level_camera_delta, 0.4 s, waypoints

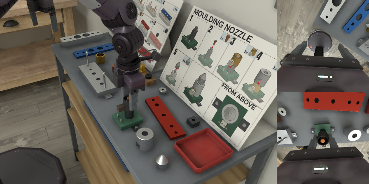R -23 535 653, 0 100 0, 49 0 -87, 38. L -397 482 1103, 0 100 0, 85 0 -53, 110. Base. Camera 611, 1 60 80, 100 -1 0

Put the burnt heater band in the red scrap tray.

R500489499500500500494 L500500500500500500500 B500500500
